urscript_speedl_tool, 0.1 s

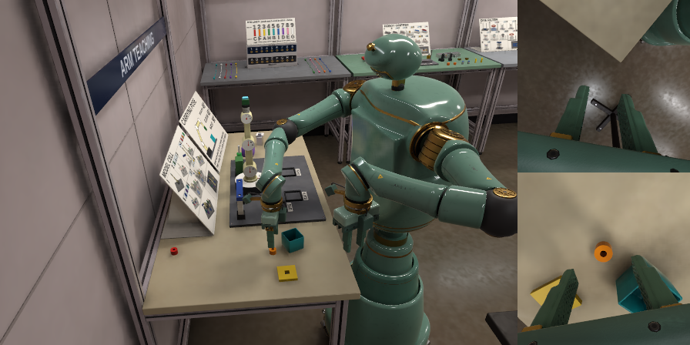R 10 810 986, 1 100 -1, 21 1 98, 60. L 220 678 785, 1 100 0, 89 -1 46, 33. Base. Camera 1727, -2 50 87, 100 5 0

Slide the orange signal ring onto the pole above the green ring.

speedl(in_tool([0.008, 0.002, 0.036, 0.00, 0.00, 0.00]), a=5) # right
rq_move(117) # right
speedl(in_tool([0.000, 0.000, 0.000, 0.00, 0.00, 0.00]), a=5) # left
rq_move(180) # left
set_base([0.000, 0.000, 0.00])
